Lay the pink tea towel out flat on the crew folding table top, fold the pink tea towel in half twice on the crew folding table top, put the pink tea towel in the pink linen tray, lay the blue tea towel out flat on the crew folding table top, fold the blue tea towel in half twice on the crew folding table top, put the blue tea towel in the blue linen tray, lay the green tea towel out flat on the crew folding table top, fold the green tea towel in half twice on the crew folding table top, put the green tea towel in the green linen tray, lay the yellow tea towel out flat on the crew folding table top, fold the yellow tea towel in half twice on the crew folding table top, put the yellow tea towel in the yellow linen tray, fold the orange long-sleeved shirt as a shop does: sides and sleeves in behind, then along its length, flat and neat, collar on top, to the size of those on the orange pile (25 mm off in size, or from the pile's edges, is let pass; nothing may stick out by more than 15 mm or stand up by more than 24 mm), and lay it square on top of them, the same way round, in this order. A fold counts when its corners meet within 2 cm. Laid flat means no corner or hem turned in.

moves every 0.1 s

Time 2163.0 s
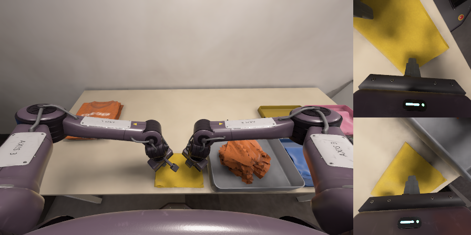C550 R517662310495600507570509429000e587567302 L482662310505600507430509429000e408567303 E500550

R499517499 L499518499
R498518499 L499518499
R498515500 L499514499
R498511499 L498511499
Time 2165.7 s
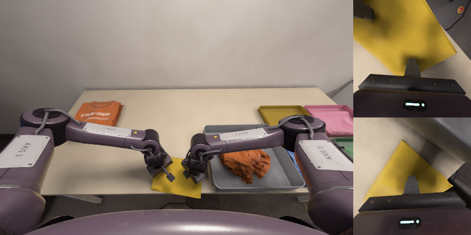C550 R516671301496600508559509420000e584575301 L481671306506600507420509441000e408570302 E500550

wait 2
R499500499 L498501498
R499497499 L499499498
R499493499 L499495498
R499490499 L498490498
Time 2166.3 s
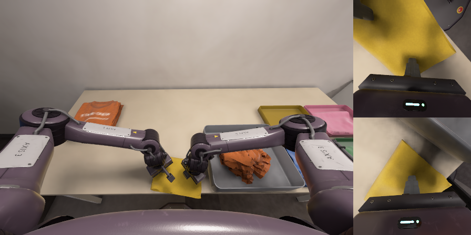C550 R516669300496600508559509420000e585574301 L482670305506600507420509441000e407569302 E500550

R499488498 L495487498
R499488498 L492487496
R500489498 L488488492
R501490498 L484488490
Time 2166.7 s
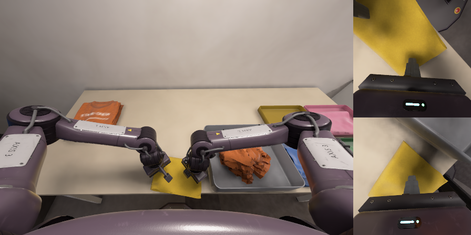C550 R516664300496600508559509420000e585572302 L479664303506600507420509441000e403566301 E500550

R501491498 L484489489
R501492497 L487490490
R500495498 L490494493
R499497498 L493497495
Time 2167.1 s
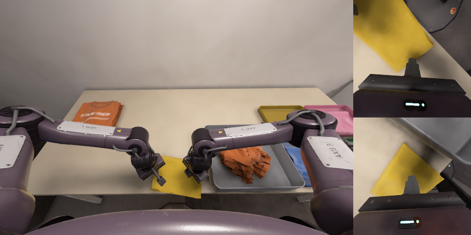C550 R517660299496600508559509420000e587570302 L473659300506600507420509441000e398563298 E500550

hold
hold
hold
R499503500 L499504500
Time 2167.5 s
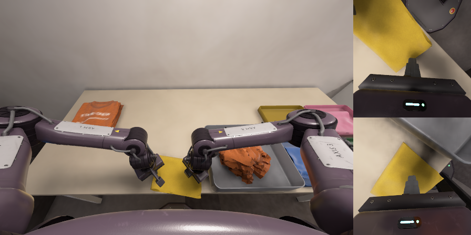C550 R517660299496600508559509420000e586570302 L473659299506600507420509441000e397563297 E500550

R499505500 L500506501
R499509501 L502511503
R499513502 L503516504
R499515503e509501495 L504519505
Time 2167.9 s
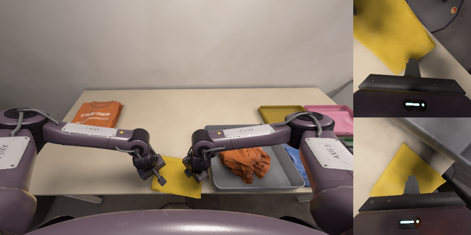C550 R517664300496600508559509420000e586572301 L474664301506600507420509441000e399565298 E500550

R500516503e509501495 L504518505
R499514502 L502515504500500500500
R499511500 L501512502e514503508
R499508500 L499509500
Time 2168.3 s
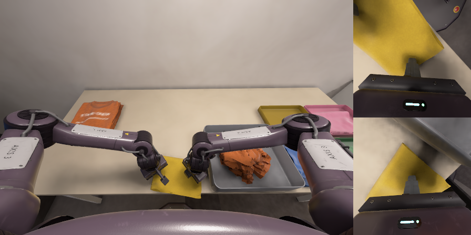C550 R517669301496600508559509420000e586573301 L476669302506600506420509441000e402568299 E500550

R499507499 L499507500
R498505499 L499506499
R498503499 L499504499
hold
R499502500
hold
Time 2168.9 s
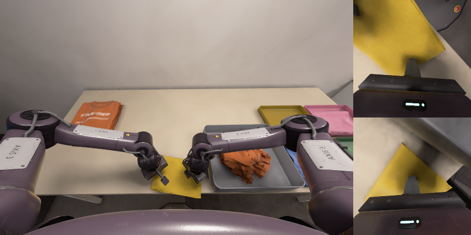C550 R517671301496600508559509420000e586574301 L476671303506600507420509441000e402569300 E500550

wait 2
R498502500 L498503500
R497502501 L497503500
R496502503500499500500 L495503501500498500500
R494502505500498500500 L493503502500497500500
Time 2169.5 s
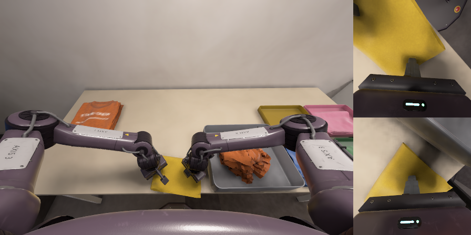C550 R516671302496600508560509421000e585574301 L475671303506600507421509439000e402569300 E500550

R492502507500497500500 L491502503500497500500
R492502508500497500500 L491502503500497500500
R492502507500497500500 L491502503500497500500
R492502507500497500500 L491502503500497500500
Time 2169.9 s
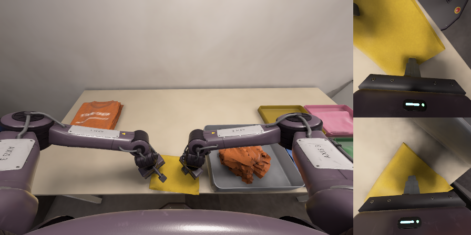C550 R513671305496600507564508423000e582574303 L472671304506600506424509436000e399568298 E500550

R492502507 L491502503501497500500
R492502507501498500500 L491502503501497500500
R492502507501497500500 L492502503500498500500
R492501507500497500500 L492502503500498500500
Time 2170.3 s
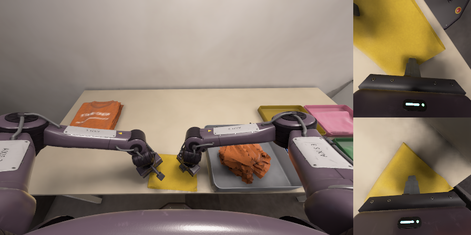C550 R511671308496600507566508425000e580574304 L470671306506600507426509434000e397568297 E500550

R492501507500497500500 L492502503500497500500
R492502507500497500500 L492502503500497500500
R492502507500497500500 L492502503501497500500
R493501507 L492503503501497500500
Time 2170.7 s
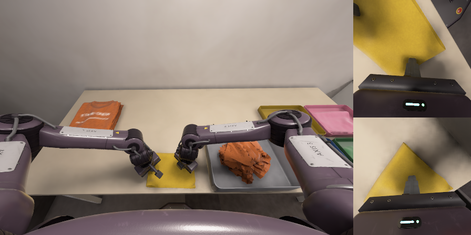C550 R508671311495600506570508429000e577574305 L467671307506600508429509430000e395567295 E500550

R494501505501499501500 L494503502
R496502503501499501500 L495502501500499500500
R498502501500499500500
hold
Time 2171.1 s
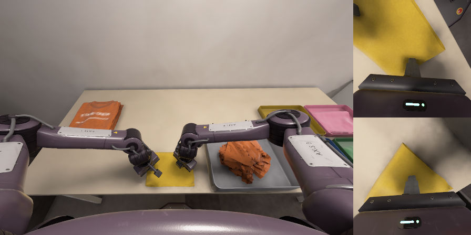C550 R507671313495600507571508430000e576574305 L466671307506600507430509429000e394567294 E500550

L498503500
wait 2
R499500499 L498501500
R499498499 L497499500
R498495499 L497496500
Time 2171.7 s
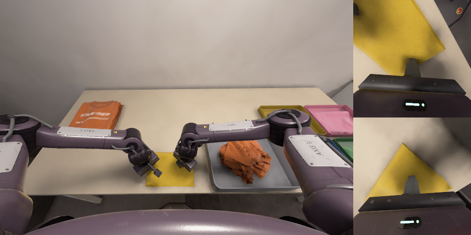C550 R507670312495600507571508430000e576573305 L465670307505600507430509429000e394567294 E500550

R498491498 L498491499
R500488496 L499489498
R502488493 L498490497
R504488489 L496492496
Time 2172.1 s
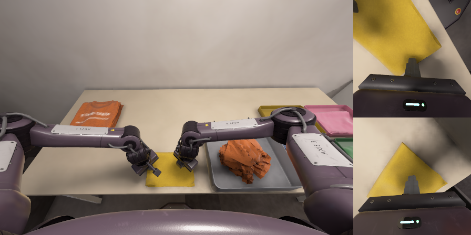C550 R508665310495600507571509430000e577571305 L465665307505600508430509429000e393565293 E500550

R505489486 L494493496
R505490485e515491496 L494495495
R504491485 L495497495
R502495489 L496498496
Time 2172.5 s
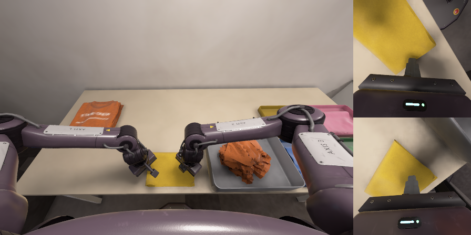C550 R510660304495600507571509430000e581569305 L464663305505600508430509429000e391563292 E500550

R501498494
R500500497 L498501499
hold
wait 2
R499502497 L499501499
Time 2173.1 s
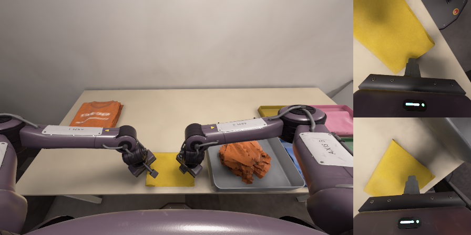C550 R510660303495600507571509430000e581569305 L463663305505600508430509429000e390563291 E500550

R500504494499500499500
R502508490497500497500
R503511487496500497500
R503512486496500497500
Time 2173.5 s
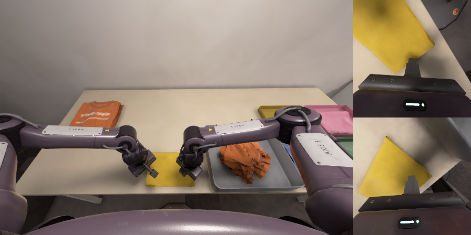C550 R512663300497600503571504429000e580571305 L463662305505600508430509429000e390563291 E500550

R504513488497500497500
R503512491
R503511493
R504508494
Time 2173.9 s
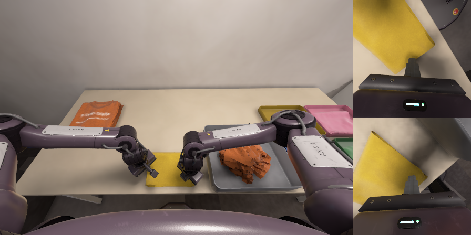C550 R514668296500600500571500429000e579574304 L463662305505600508430509429000e390563291 E500550

R504506494
R504503494
R504502494
R505502493
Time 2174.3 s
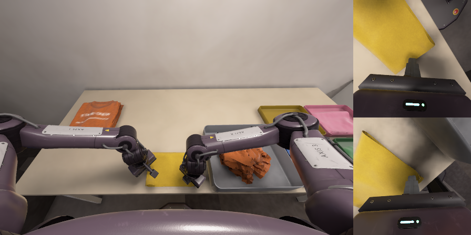C550 R516669294500600500571500429000e581574303 L463662305505600508430509429000e390563291 E500550

R505503493
R505503494
R504503495
R502503496
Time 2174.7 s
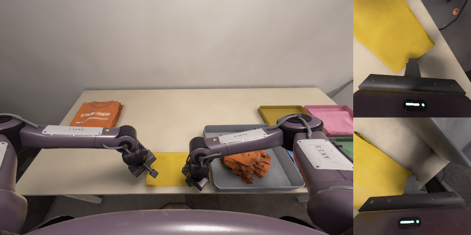C550 R518670291500600500571500429000e584575302 L463662305505600508430509429000e390563292 E500550

R501503497
R501504497
R501504497
R501503497
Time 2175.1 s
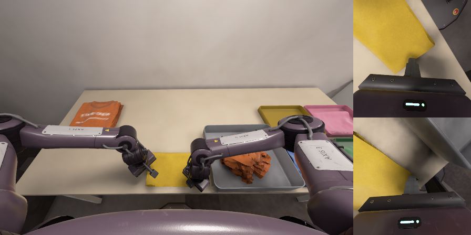C550 R519671291500600501571501429000e585575301 L463662305505600508430509429000e390563291 E500550

R501503497
hold
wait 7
R500502498
hold
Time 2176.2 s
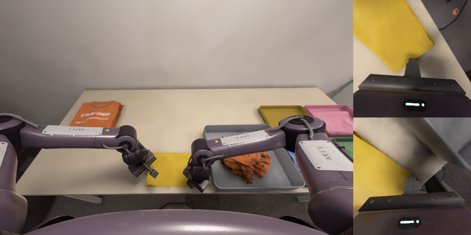C550 R519671290500600501571501429000e585575301 L463662305505600508430509429000e390563292 E500550

R499502498
R499501498
hold
R499500499
R499499499
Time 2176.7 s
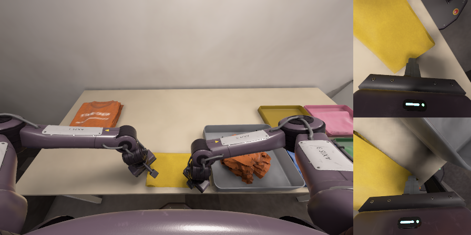C550 R519671290500600500571500429000e585575301 L463662305505600508430509429000e390563291 E500550

R499498500
R499497500
R498497500
R497496501
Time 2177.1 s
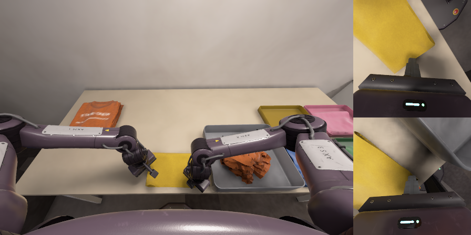C550 R519669290500600500571500429000e585574301 L463662305505600508430509429000e390563291 E500550

R495493504
R494491508
R492489512e503487503
R491487514e501480506
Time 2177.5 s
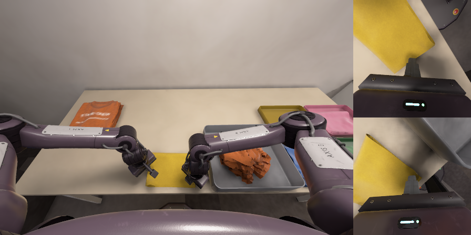C550 R517665294500600500571500429000e583572303 L463662305505600508430509429000e390563292 E500550

R491487514e500477506
R492488512e502481504
R494491508e504486502
R496495505e506489500
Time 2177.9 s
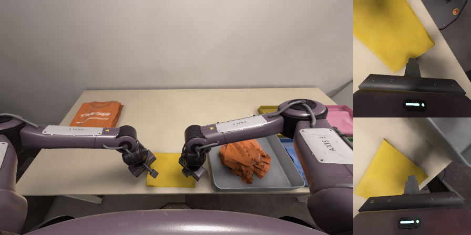C550 R515660299500600500571500429000e580564306 L463662305505600507430509429000e390563291 E500550

Re508492498
hold
R499501499
hold
R499500499500500500514
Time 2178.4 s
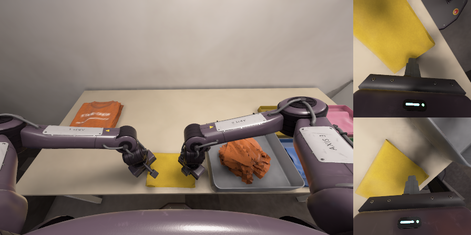C550 R514660300500600500571500429000e579563307 L463663305505600508430509429000e390563291 E500550

R499501496500500500506
R500503493501501501530
R502505486503501503500
R505507481504501504540
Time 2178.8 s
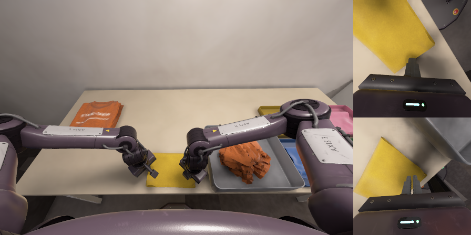C550 R515661296497600503570504429002e581564306 L463663305505600507430509429000e390563291 E500550

R505511479504501504500
R504514481504501503500
R503516486
R502516491501500501500
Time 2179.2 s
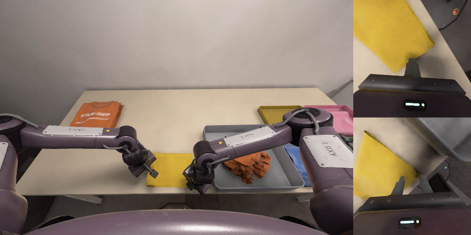C550 R517667289493599507569510428047e585569303 L463663305505600508430509429000e390563292 E500550

R501514495
R501511498
R500509499
R498508500
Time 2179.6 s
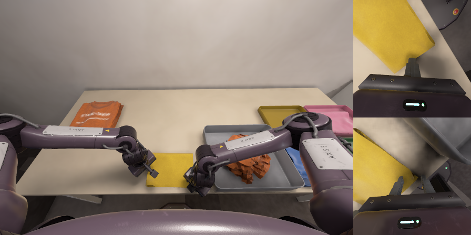C550 R518671288493599508569511428048e587572301 L463663305505600508430509429000e390563292 E500550

R498505499
R498503499
hold
hold
R498504499500500500493
